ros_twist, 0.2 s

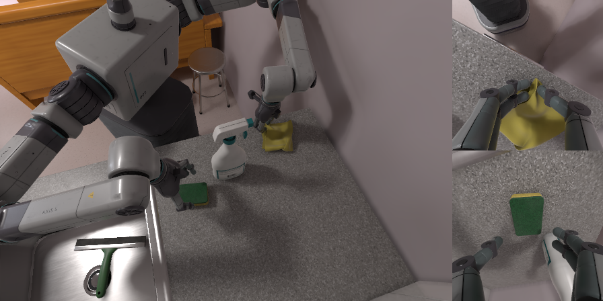R 475 -298 1002, 25 21 -95, -56 83 4, 81, tips 0 -50 145, 12 49 147, -12 48 147. L 564 41 934, -3 8 -100, 33 94 7, 12, tips 0 24 145, 12 -4 144, -12 -5 145. Camera 663 -423 1602, -23 41 -88, 88 47 -1

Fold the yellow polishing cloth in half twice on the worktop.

right_twist: {linear: {x: 0.000, y: 0.000, z: 0.000}, angular: {x: 0.00, y: 0.00, z: 0.00}}
right_gripper: {position: 0.081}
right_thumb: {thumb_x: 0.000, thumb_y: 0.000, thumb_z: 0.000}
right_index: {index_x: 0.000, index_y: 0.000, index_z: 0.000}
right_middle: {middle_x: 0.000, middle_y: 0.000, middle_z: 0.000}
left_twist: {linear: {x: -0.003, y: -0.006, z: 0.071}, angular: {x: 0.00, y: 0.00, z: 0.00}}
left_gripper: {position: 0.012}
left_thumb: {thumb_x: 0.000, thumb_y: 0.000, thumb_z: 0.000}
left_index: {index_x: 0.000, index_y: 0.000, index_z: 0.000}
left_middle: {middle_x: 0.000, middle_y: 0.000, middle_z: 0.000}
